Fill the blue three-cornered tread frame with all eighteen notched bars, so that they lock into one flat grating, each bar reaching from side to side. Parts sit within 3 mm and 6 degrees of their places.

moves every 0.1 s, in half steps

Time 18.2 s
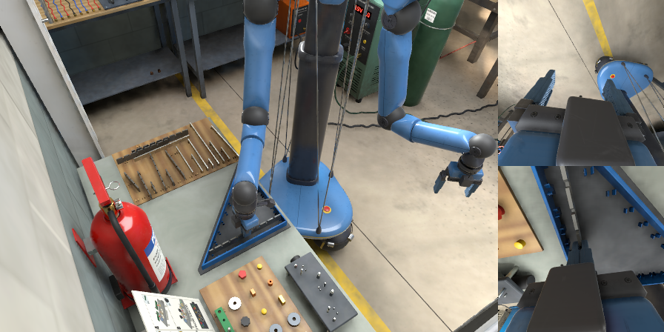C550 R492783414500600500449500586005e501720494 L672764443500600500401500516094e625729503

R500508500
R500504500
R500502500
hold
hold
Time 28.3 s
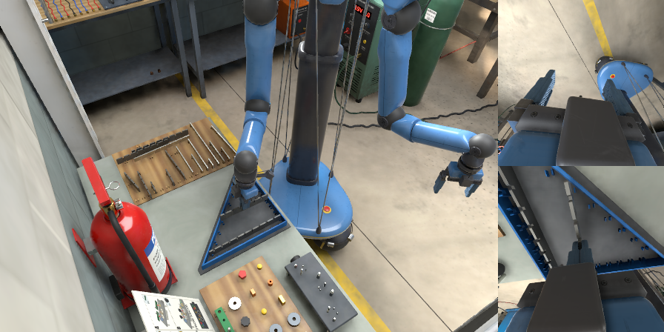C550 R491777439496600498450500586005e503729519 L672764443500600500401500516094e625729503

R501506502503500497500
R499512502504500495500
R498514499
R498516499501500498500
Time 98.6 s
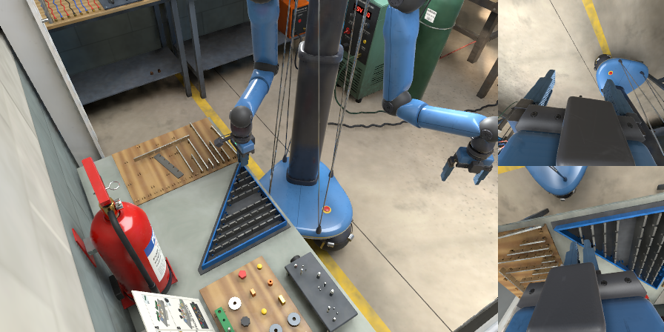C550 R489766482500600500551500414013e512711558 L672746443500600500401500516094e625711503

B500499498
B498495489
B496490474
B494484460
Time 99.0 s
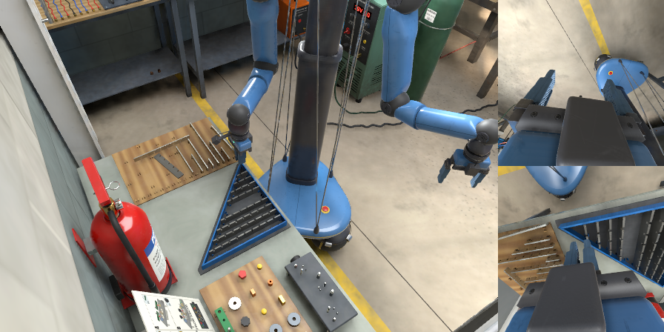C550 R485766486500600500548500412013e510711561 L667747440500600500402500520094e621711502

B492480448
B490476438
L497496503 B489474432
B488473430
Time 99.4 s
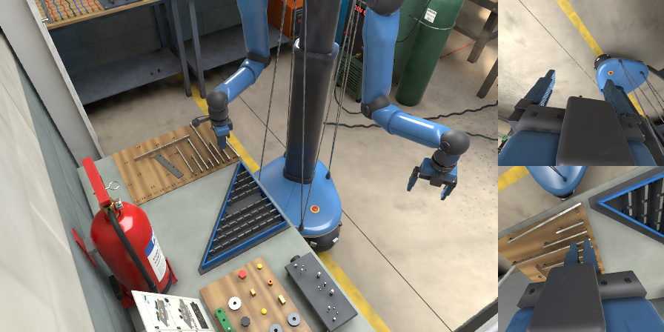C550 R465766507500600500531500405013e504711576 L635746429500600500407500538094e603711498

B488474431
B489476436
B491479444
B493483455
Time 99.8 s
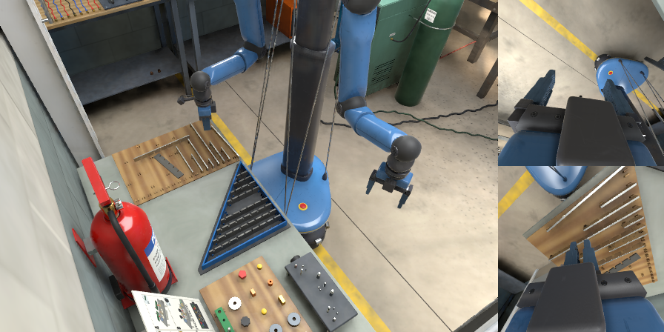C550 R449766534500600500512500401013e502711594 L601746424500600500416500555094e583711498

B496488468
B498494484
B500497491
B501494485
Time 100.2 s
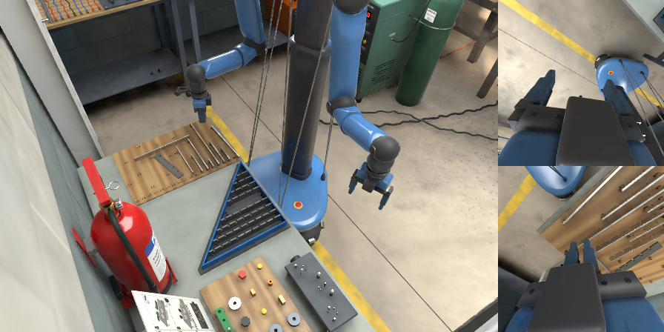C550 R445766543500600500506500400013e501711600 L590746424500600500420500560094e576711499

B501488471
B502482457
B502476445
B502472437
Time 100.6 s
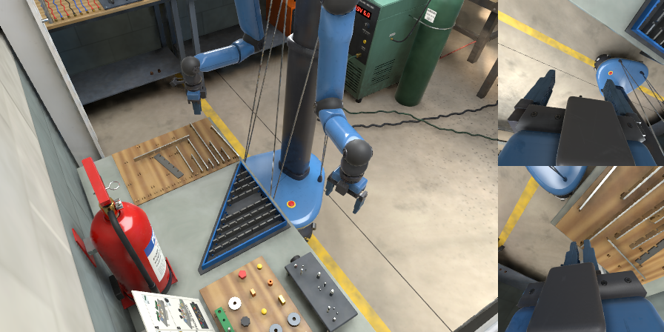C550 R437766559500600500493500400013e499711608 L565746422500600500428500570094e561711499

B502471432
B502472430
B502472431
B502474437
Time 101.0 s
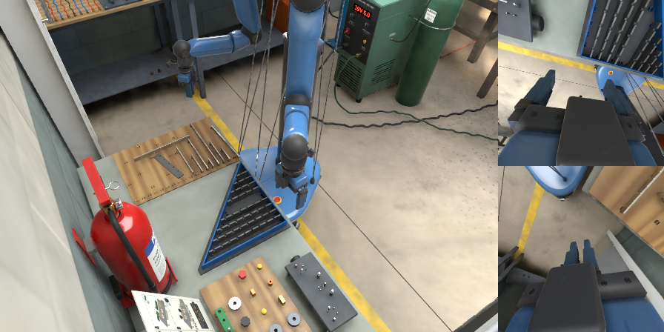C550 R427766589500600500472500404013e498711624 L523746428500600500445500583094e535711504

B502478446
B501482457
B501488470
B501494485
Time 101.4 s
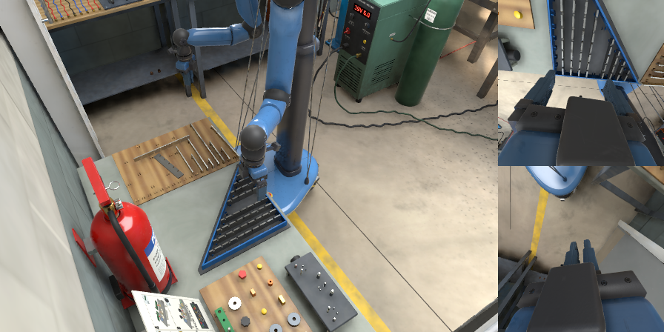C550 R423766609500600500460500409013e500711634 L498746437500600500456501590094e520711510

hold
hold
hold
hold
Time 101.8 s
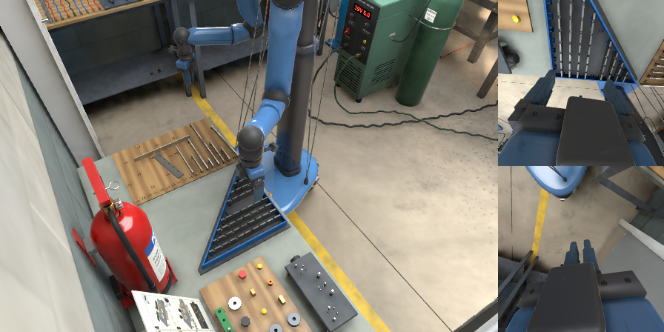C550 R424766609500600500459500409013e500711634 L497746436500600500457500590094e519711510

hold
hold
hold
hold
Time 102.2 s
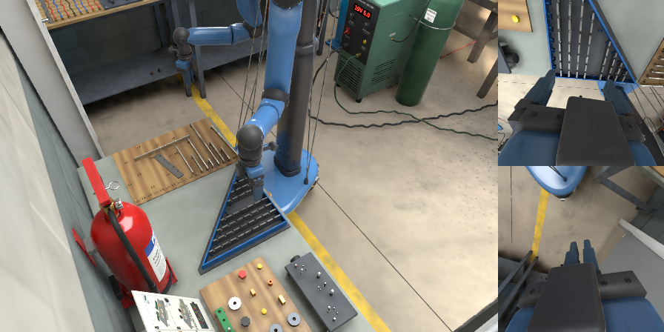C550 R424766610500600500459500409013e500711634 L497746437500600500457500590094e519711510

R495492503500502500505 L495506503500502500460
R486486512500506500500 L486516511500506500460
R466480532500514500500 L463534527500514500460
R443476550500524500500 L439550542500522500500
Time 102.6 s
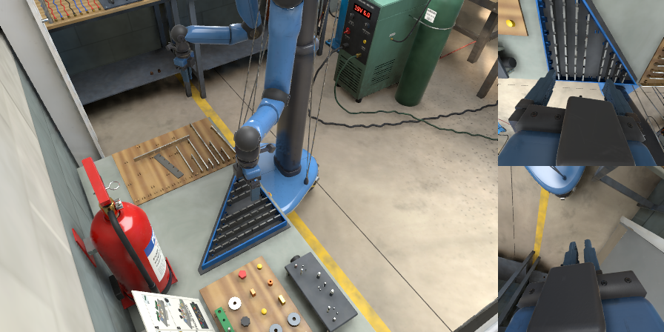C550 R420763613500600500454500411018e497712632 L493750440500600500462500592085e519712512

R426482566500530500500 L420560558500530500460
R421492570502534501500 L407564566500536500470
R432498561502530501500 L402566569499538502500
R448498547502522501500 L404562570499538502500
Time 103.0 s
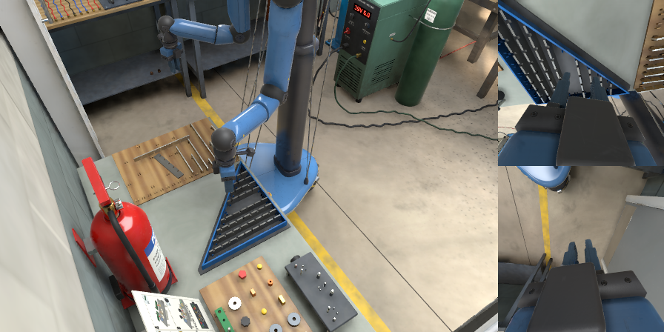C550 R404761627500600500435500424018e483713627 L474764453501600500487500599041e518713519

R471498527502512501500 L404546570499538502500
R489500509 L404530572501538502500
R498500501 L402514569501538502500
R500500500500500500500 L400504568499538502500
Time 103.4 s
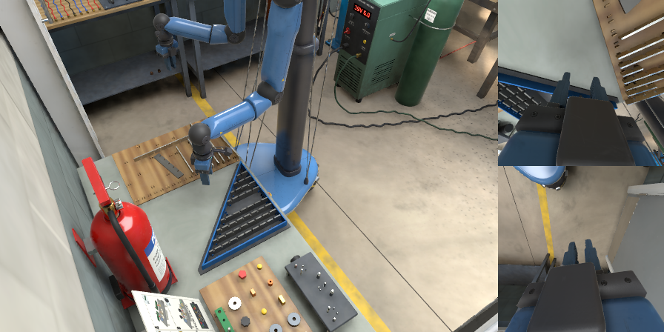C550 R400761630500600500431500428018e479714627 L453772469500600500516500599041e514712520

L402500569500538500500
R500500500 L400498568502540501500
L400498568501540502500
L400498568501538502500
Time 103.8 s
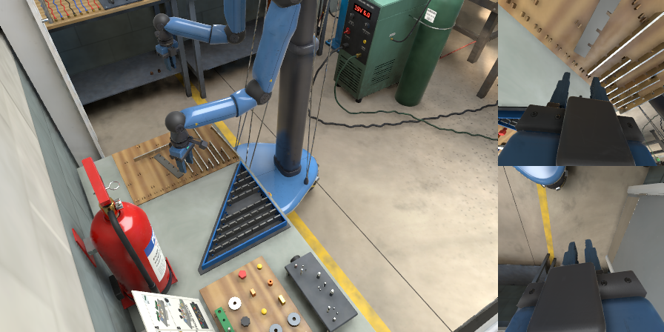C550 R400761630500600500431500428018e479714627 L431772484500600500544500590041e503710519

L402500569502536501500
L405502566499536502500
L426510553499530502500
L447516537502520501500
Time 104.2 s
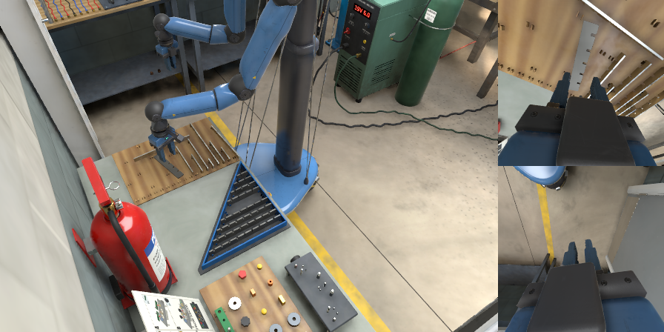C550 R400761630500600500431500428018e479714627 L413773497500600499564500577041e488705520

L469520520502510501500
L487522509
L498516501499502502500
L500508500
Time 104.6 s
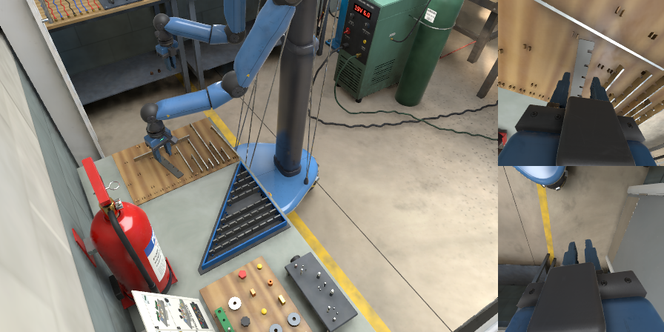C550 R400761630500600500431500428018e479714627 L407778501500600500570500572041e483702520

L500504500
hold
hold
L500502500
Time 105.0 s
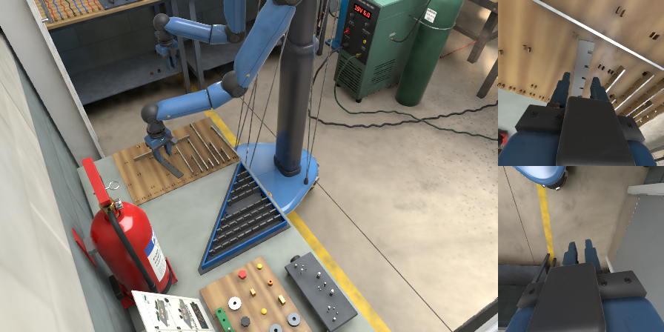C550 R400761630500600500431500428018e479714627 L407779501500600500570500572041e483702520

L500510500
L500520500
L500528500
L500532500
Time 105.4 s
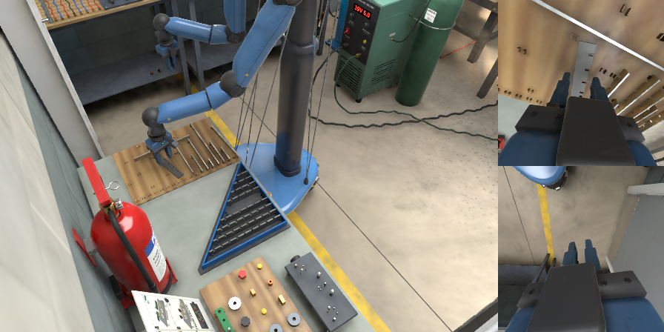C550 R400761630500600500431500428018e479714627 L407784501500600500570500572041e482702519

L500530500
L500520500
L500510500
hold
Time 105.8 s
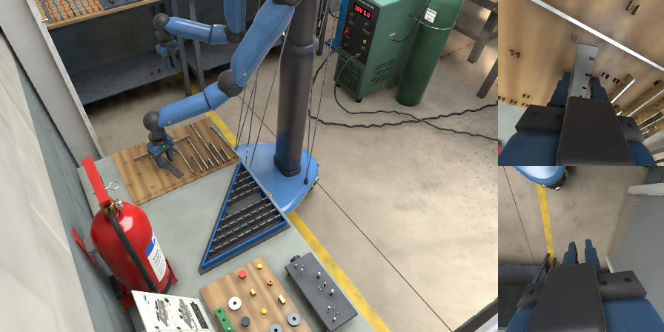C550 R400761630500600500431500428018e479714627 L407788501500600500570500572041e480700519

hold
hold
L500500500500498500460
hold
hold
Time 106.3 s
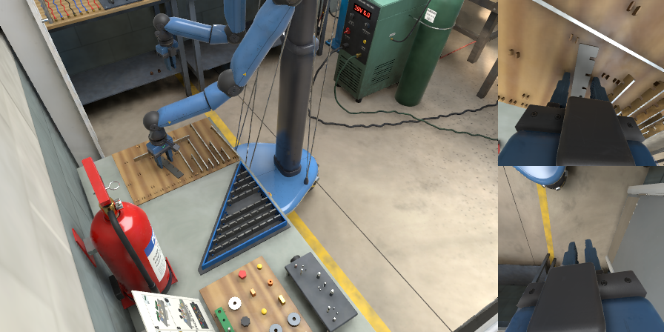C550 R400761630500600500431500428018e479714627 L407788501500600500569500572041e480700519

hold
hold
hold
hold
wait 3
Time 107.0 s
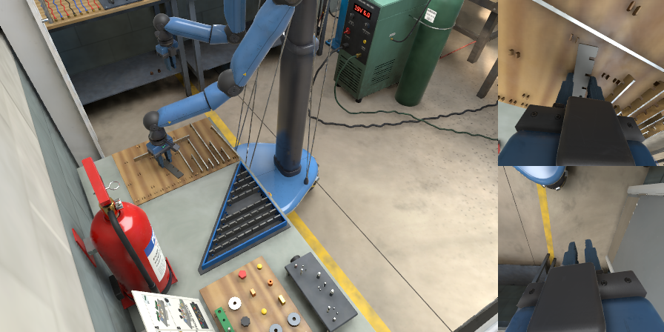C550 R400761630500600500431500428018e479714627 L407788501500600500569500572029e480700519

L500492500
L502484501
L500464500
L500446500
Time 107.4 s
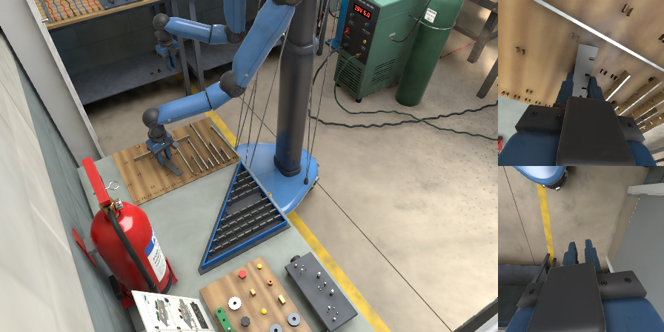C550 R400761630500600500431500428018e479714627 L407782501499600500569500572029e482702519

L500432500500498500500
L499428504500490500500
L492426514501470498500
L486432525501448498500
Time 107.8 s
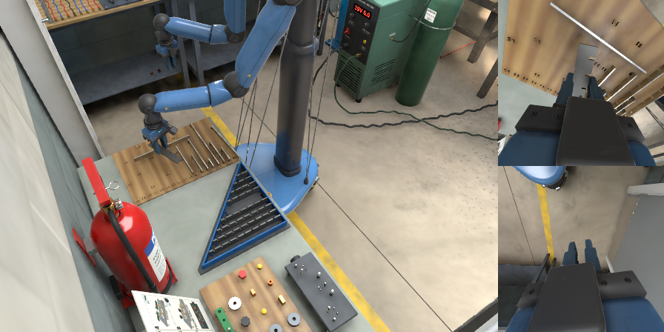C550 R400761630500600500431500428018e479714627 L406767503500600500556500583029e484703520

L479444535500428500500
L475462543500412500500
L472478546500406500500
L474492546500404500500
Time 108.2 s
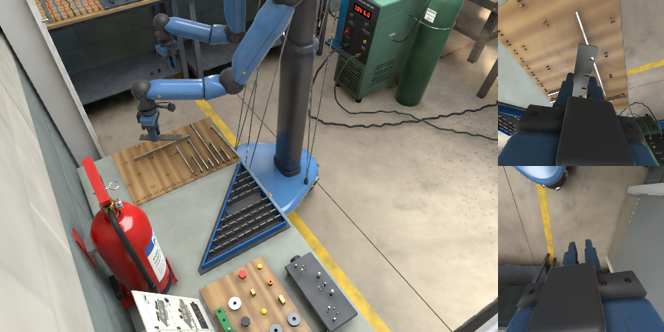C550 R400761630500600500431500428018e479714627 L401760511500600500502500600029e480701523

L474498546502404501500
L474498546502402501500
L474500546500402500500
L472498546500404500500
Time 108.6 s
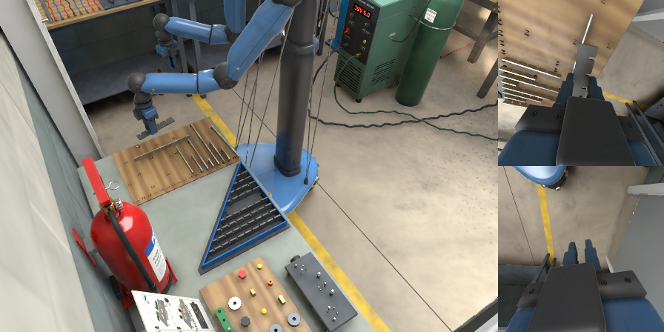C550 R400761630500600500431500428018e479714627 L395760523500600500427500568029e475698527

L474498545500404500500
L475496543500408500500
L479496535500424500500
L486498527502444501500
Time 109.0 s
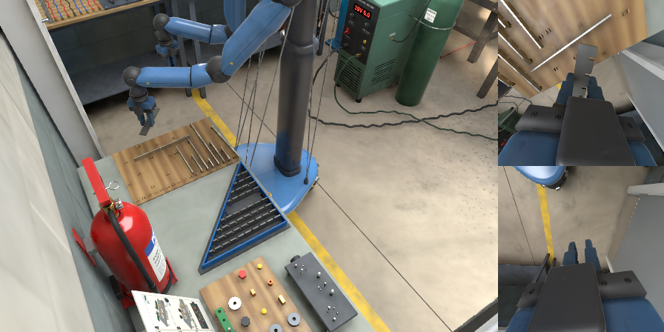C550 R400761630500600500431500428018e479714627 L389760531501600500401501512029e469694530

L492498514501468502500
L498498506500486500500
L499498502500496500500
hold
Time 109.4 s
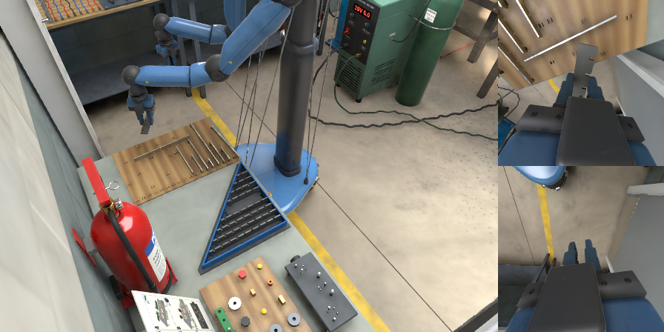C550 R400761630500600500431500428018e479714627 L389760533500600500400500502029e468693531

L500498500501500502500
L500498500500500506500
L502500501501500517500
L502500501502500530500
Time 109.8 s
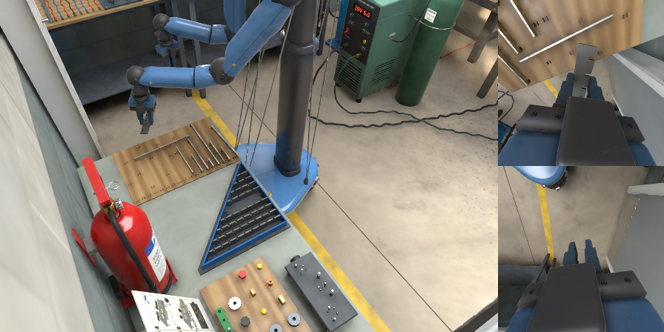C550 R400761630500600500431500428018e479714627 L389760533491600500400491502029e472696531

L500498500501500540500
L500498500501500546500
L502500501500500548500
L500498500500500548500
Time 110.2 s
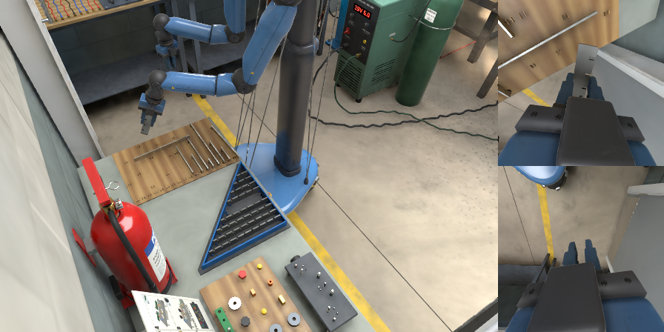C550 R400761630500600500431500428018e479714627 L389760533457590501410457501029e491707531

L498498499502500551500
L500498500502500551500
L500498500502500551500
L500498500500500550500
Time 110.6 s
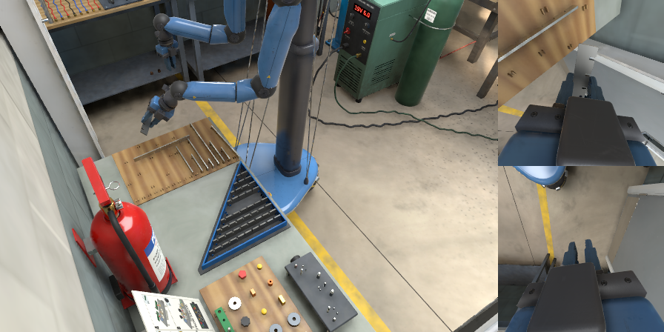C550 R400761630500600500431500428018e479714627 L388760533430571501429430501029e509712530

L502500501500500550500
L502500501502500551500
L500498500502500551500
L500500500502500549500
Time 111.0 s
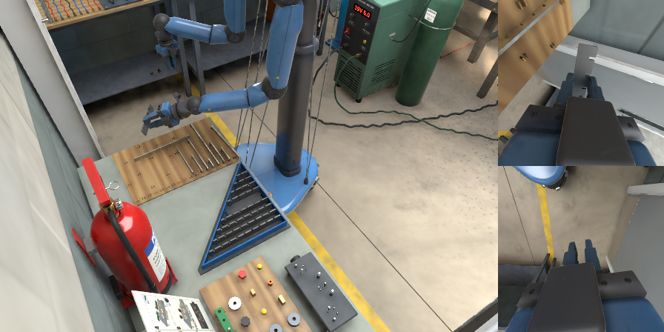C550 R400761630500600500431500428018e479714627 L388760533407536502464407500029e519713530

L500500500500500548500
L500498500501500546500
L499496502501500538500
L500496500500500529500
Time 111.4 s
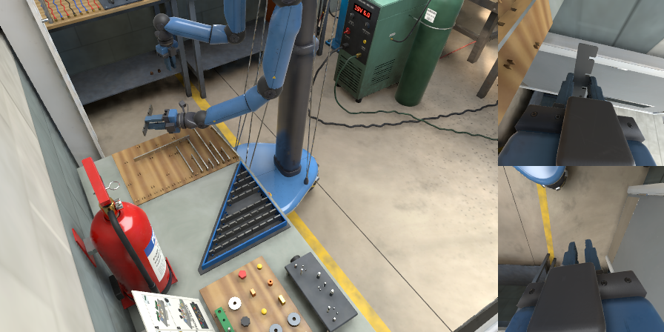C550 R400761630500600500431500428018e479714627 L388760533400506502494400500029e515713530

L500498500499500516500
L500498500500500506500
hold
L500496500
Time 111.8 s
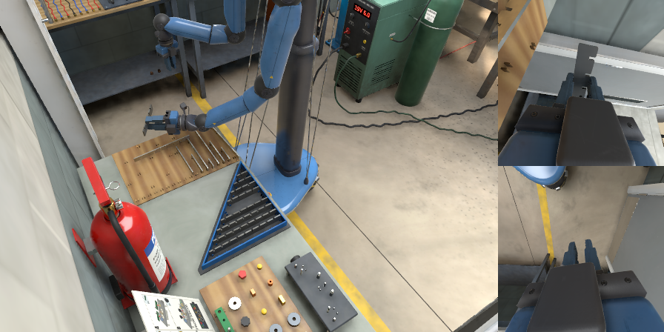C550 R400761630500600500431500428018e479714627 L388760533400501502499400500029e512713530

hold
hold
R500494500
R500484500 L500498500501500502500
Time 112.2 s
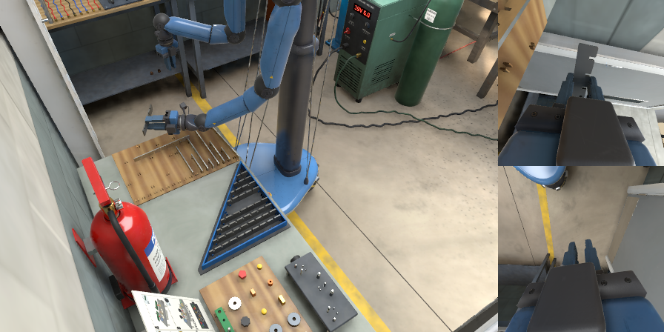C550 R400760630500600500431500428018e479714627 L388760532400501502499400500029e512713530

R500464500
R497450497500502500500
R486450483500504500500
R468458466500506500500
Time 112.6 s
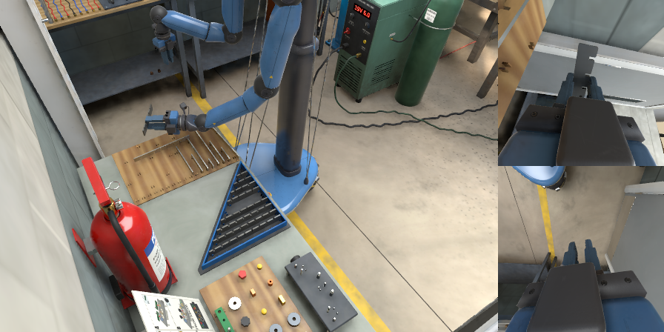C550 R398750628499600500429500429018e476714627 L388760533400500502500400499029e512713530

R442474437500512500500
R422490412500516500500
R416498398498520499500
R417500392498522499500
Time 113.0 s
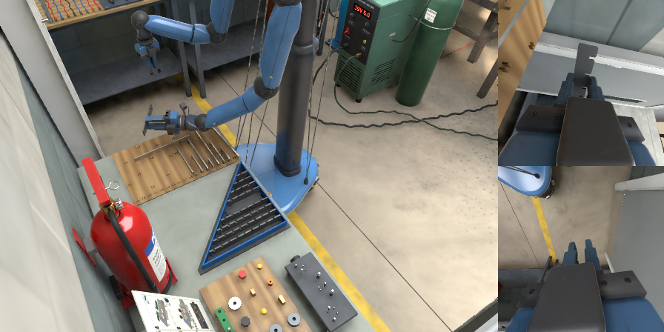C550 R381748608500600500421500439018e459711624 L388760533400500502500400499029e512713530

R427500395500522500500
R438498398499522502500
R452498402498522501500
R461498405498522501500
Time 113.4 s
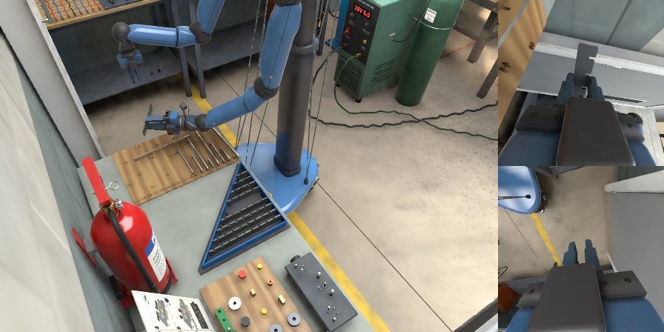C550 R368748586500600501412500453018e443705614 L388760532400500502500400499029e512713530

R472498410499522502500
R481498415499522502500
R495500419498522501500
R506498425498522499500
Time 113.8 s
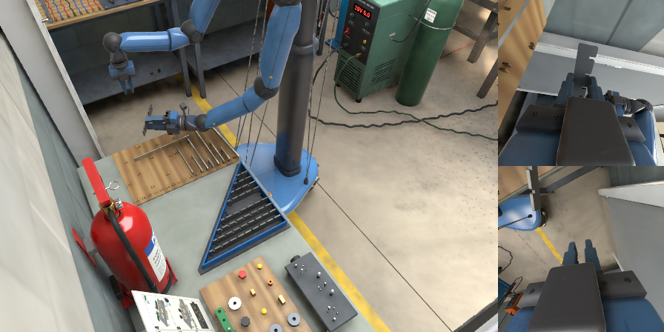C550 R366748567500600500405500469018e436699605 L388760532400500502500400499029e512713530

R517498428500522500500
R528498433500522500500
R540498437499522502500
R549498441498522501500
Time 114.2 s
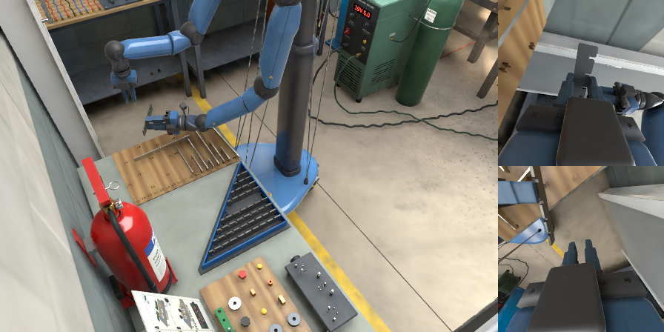C550 R372747552499600501401499486018e437698598 L388760532400500502500400499029e512713530

R562500447498522499500
R567502451500520500500
R561504462500516500500
R549508475500512500500
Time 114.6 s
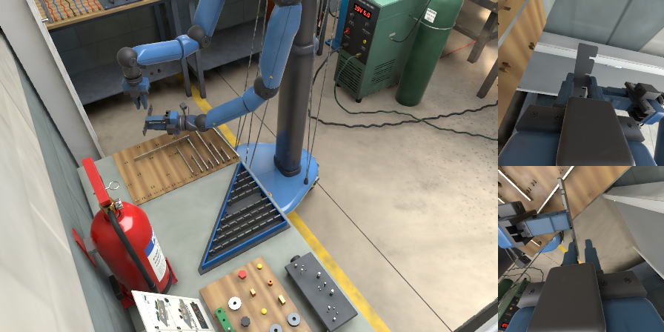C550 R384748543499600501400499499018e444700596 L388760532400500502500400499029e512713530

R529512486
R512514495499502498500
R502512499
R500508500
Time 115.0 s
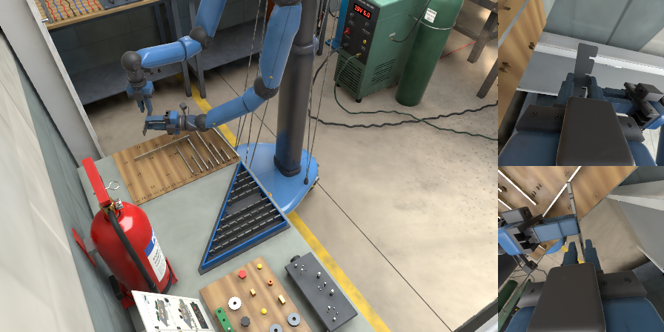C550 R388751541500600500400500502018e446701596 L388760532400500502500400499029e512713530

hold
hold
hold
hold
R500504500501500502500
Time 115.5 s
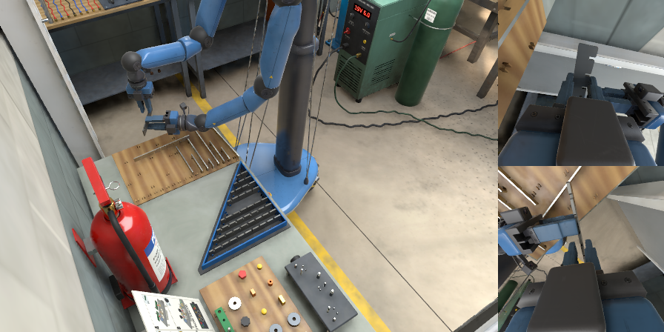C550 R388751541500600500400500502018e446701596 L388760532400500502500400499029e512713530

R502512501
R502524501
R502530501
R500522500
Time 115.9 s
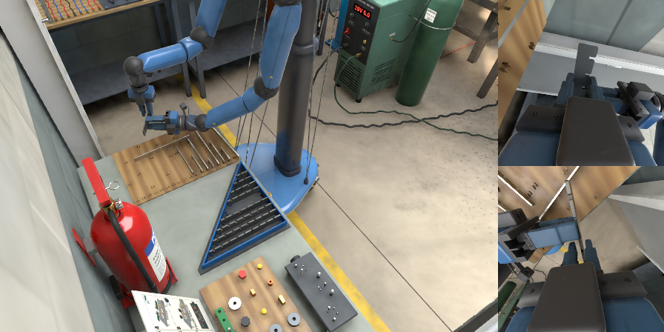C550 R389757541499600501400499502018e447702596 L388760532400500502500400499029e512713530

R500512500
hold
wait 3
R500500500500500500482
hold
